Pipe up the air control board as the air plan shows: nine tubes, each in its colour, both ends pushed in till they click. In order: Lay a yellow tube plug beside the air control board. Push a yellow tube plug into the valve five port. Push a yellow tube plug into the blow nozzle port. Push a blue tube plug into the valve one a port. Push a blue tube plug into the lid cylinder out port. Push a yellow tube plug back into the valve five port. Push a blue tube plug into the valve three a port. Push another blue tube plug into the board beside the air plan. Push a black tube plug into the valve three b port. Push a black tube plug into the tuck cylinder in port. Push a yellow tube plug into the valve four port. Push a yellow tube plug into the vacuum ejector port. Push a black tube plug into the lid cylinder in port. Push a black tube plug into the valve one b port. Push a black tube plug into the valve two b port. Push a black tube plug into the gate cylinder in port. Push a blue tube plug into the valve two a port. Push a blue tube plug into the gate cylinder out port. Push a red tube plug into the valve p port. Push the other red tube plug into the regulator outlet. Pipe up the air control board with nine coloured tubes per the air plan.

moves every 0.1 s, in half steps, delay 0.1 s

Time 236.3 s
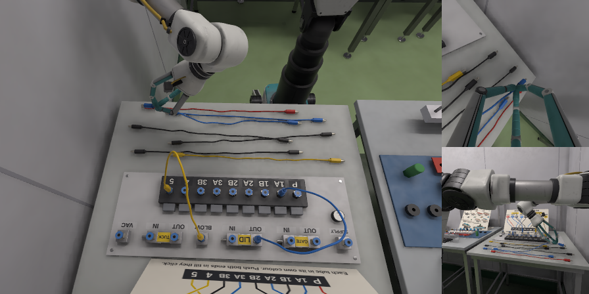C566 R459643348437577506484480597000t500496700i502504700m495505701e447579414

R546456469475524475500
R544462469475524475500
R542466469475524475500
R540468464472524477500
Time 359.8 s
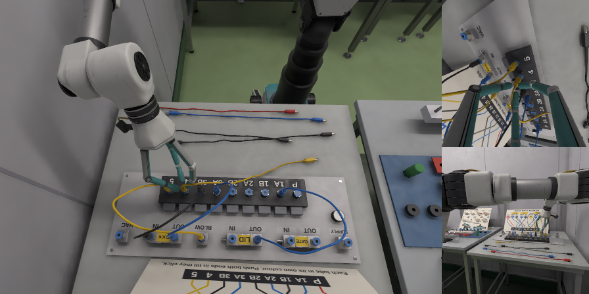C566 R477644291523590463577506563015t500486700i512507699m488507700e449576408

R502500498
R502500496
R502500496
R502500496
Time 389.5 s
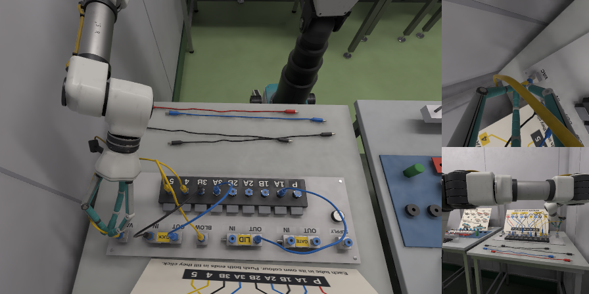C566 R439642265472569433583553520000t500497700i502504700m494506701e450577401

R504502502
R504504502
R504504502i488490494
R502506502t500516494i486489493m517488492
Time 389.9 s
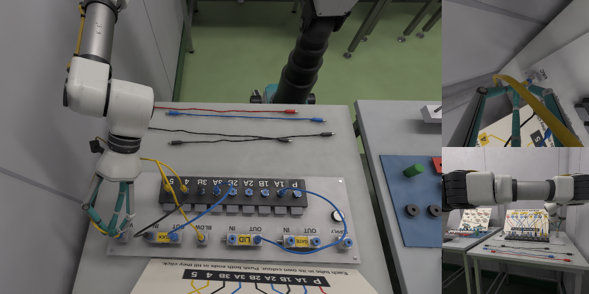C566 R439643265472569433583553520000t500497700i502504700m494505701e450577401

R502506502t500518493i483487492m519487491
R502506502t500520492i481486490m522486489
R502496502500500500500t500522490i478484488m524484487
hold
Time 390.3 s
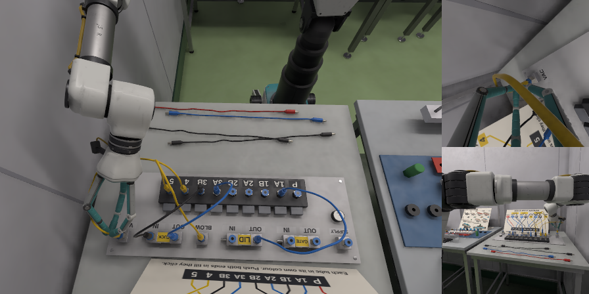C566 R439643265472569433583553520000t500497700i502504700m495505701e450577401

hold
Rt500521491
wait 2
R502494500513500495500t500513495i488490494m514490493
R500490498523500491500i489490495m513490494
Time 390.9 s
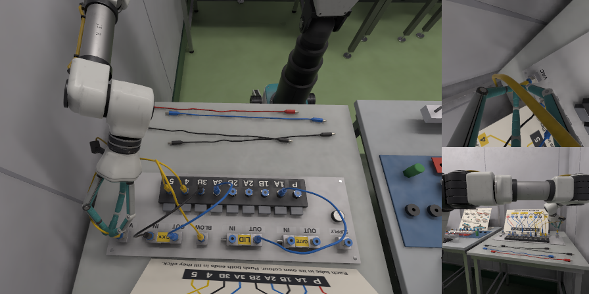C566 R439643265472569433583553520000t500497700i502504700m495505700e450577401

R501488494534500486500
R499488492536500484500
R501490494538500482500
R501492494536500484500
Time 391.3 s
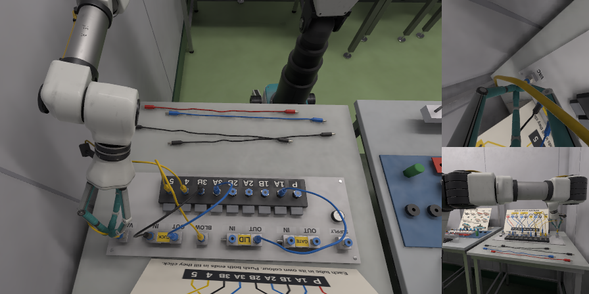C566 R439643265478582447586542528000t500497700i502504700m494506701e454576391

R502492496526500487500t500508496i494493496m509493495
R502496496t500498498i502498498m501497497
Rt500492499i508501500m496501499
R504500498t500492500i508502501m495502500
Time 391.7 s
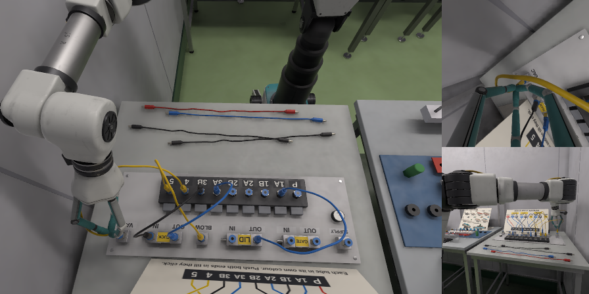C566 R439643264484590459589531534000t500494699i504504699m493505699e458575384

R504500498t500493500m496502500
R504502496t500495500i502501500m498501500
hold
Rt500499500
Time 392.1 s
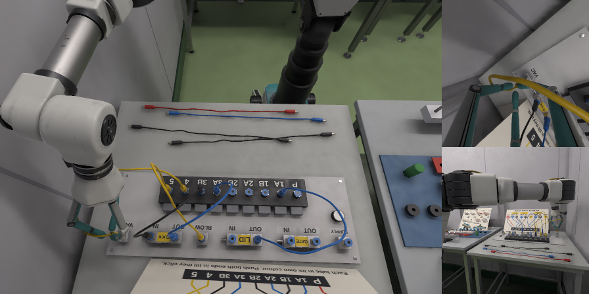C566 R440644263484590459589531533013t500486699i510506700m489507699e458575383

Rt500501501
hold
Rt500502500
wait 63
Rt500505500i495497500m504498500
hold
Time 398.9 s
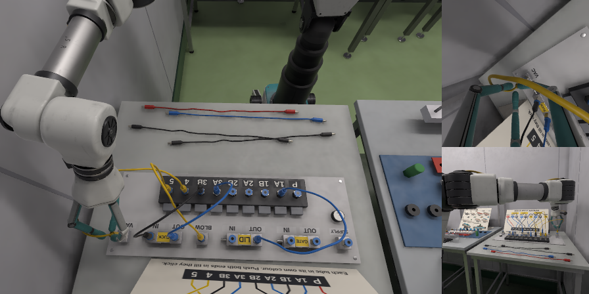C566 R439644263484590459589531533012t500488699i510506700m489506699e458575383

Rt500505500i495497500m504497500
Rt500505500i495497500m504497500
Rt500505500i499499500m504497500
Rt500506500m505497500
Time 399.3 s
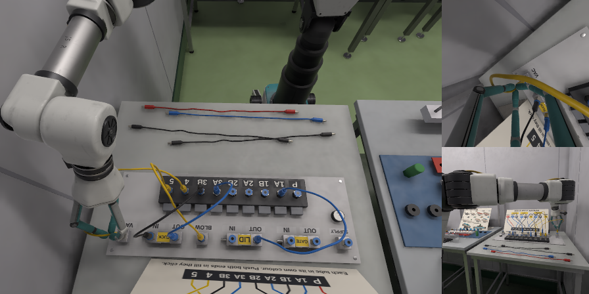C566 R440643263484590459589531533003t500493701i506504701m493505701e458575383

Rt500502499m506496499
Rt500504499i497498499m503497499
Rt500512495i487492494m513492494
R504498504t500521491i477487489m523486488
R504500504t500516493i483491492m518489491
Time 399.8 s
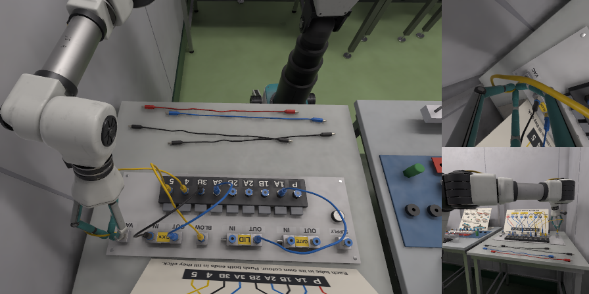C566 R440643263484590459589531533001t500493701i505503700m494505701e458575383

Rt500511496i490495496m511493495
R502502504
R502504502
R502506502
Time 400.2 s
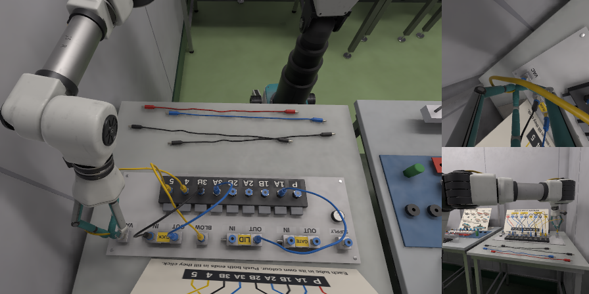C566 R440644264484590459589531533000t500494700i505503699m495504700e458575384

R502508502
R502510502
R500510502
R500512502
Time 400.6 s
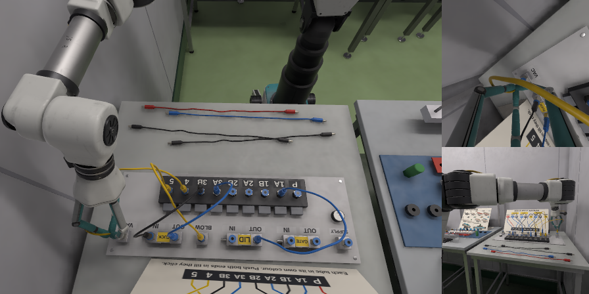C566 R440644264484590459589531533000t500494700i505503699m495504700e458576384

R500512502
R500514502
R502516502
hold
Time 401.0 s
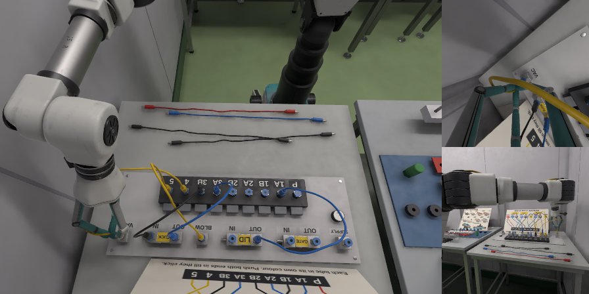C566 R440644264484589458589531533000t500494700i505503699m495504700e458576383

R502518502
R500520502
R500520502
R500522502
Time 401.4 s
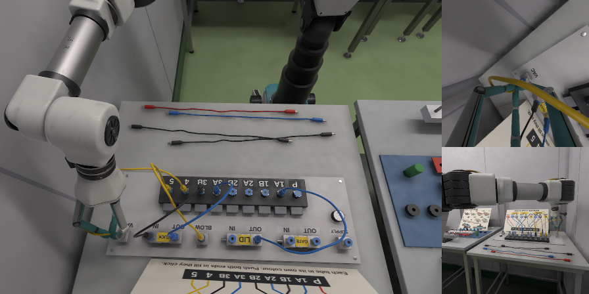C566 R440645264484589458589532533000t500493700i504502699m495503699e458576383

R500522502
R500524504
R500522504
R500524502
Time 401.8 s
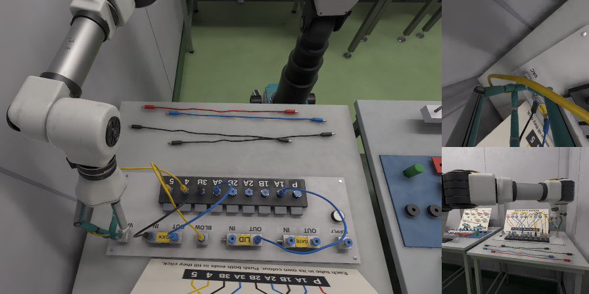C566 R440645264484589458589532533000t500493700i503501698m493502699e458576383

R500524502
R500526502
R500526502
R500500500500500500500
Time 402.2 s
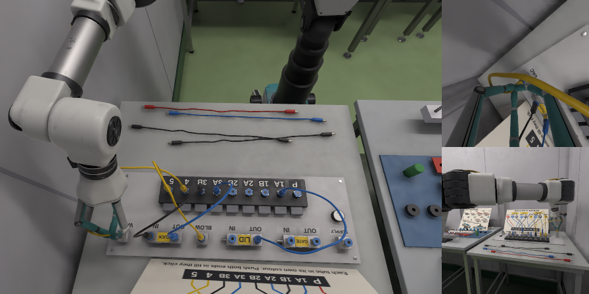C566 R440646264484589458589532533000t500493700i502500697m493501699e458577384

R498500500502500500500
hold
hold
R502504500
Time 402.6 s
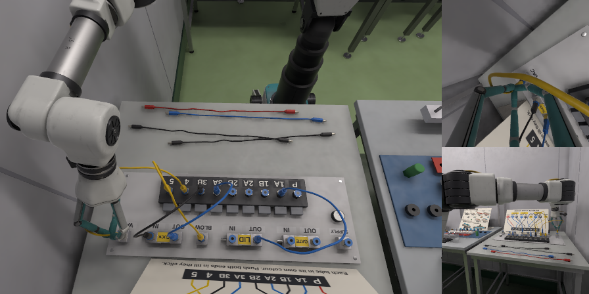C566 R440645264484589458589532533000t500494700i502502698m493501699e458576384

hold
hold
R504504502502500500500
R504502504
R505502507
